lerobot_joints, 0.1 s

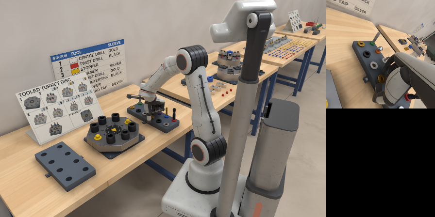R joints 28 16 117 -66 37 83, 518 -343 30, -1 0 -100, 26 -97 0, 25, tips 23 34 154, 24 98 155, 9 62 105, -14 58 93, -30 55 84. Torso joints 449. Base. Camera -132 803 855, 39 -78 -50, -89 -45 1
{"j1.pos": 28.3, "j2.pos": 16.4, "j3.pos": 117.5, "j4.pos": -66.1, "j5.pos": 37.3, "j6.pos": 82.6, "grip.pos": 18, "thumb_x.pos": 23.4, "thumb_y.pos": 34.1, "thumb_z.pos": 154.2, "index_x.pos": 23.8, "index_y.pos": 98.3, "index_z.pos": 154.8, "middle_x.pos": 9.2, "middle_y.pos": 61.6, "middle_z.pos": 104.8, "ring_x.pos": -14.0, "ring_y.pos": 57.6, "ring_z.pos": 93.3, "little_x.pos": -30.5, "little_y.pos": 55.3, "little_z.pos": 84.5, "t1.pos": 449.1, "forward.pos": 0.0, "left.pos": 0.0, "turn_left.pos": 0.0}

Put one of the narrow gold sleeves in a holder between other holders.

{"j1.pos": 28.3, "j2.pos": 16.7, "j3.pos": 117.6, "j4.pos": -66.3, "j5.pos": 37.2, "j6.pos": 82.9, "grip.pos": 18, "thumb_x.pos": 23.4, "thumb_y.pos": 34.2, "thumb_z.pos": 154.3, "index_x.pos": 23.8, "index_y.pos": 99.3, "index_z.pos": 156.8, "middle_x.pos": 9.2, "middle_y.pos": 62.1, "middle_z.pos": 104.3, "ring_x.pos": -14.0, "ring_y.pos": 57.6, "ring_z.pos": 93.0, "little_x.pos": -29.8, "little_y.pos": 55.0, "little_z.pos": 84.1, "t1.pos": 449.0, "forward.pos": -0.1, "left.pos": -0.1, "turn_left.pos": 0.0}
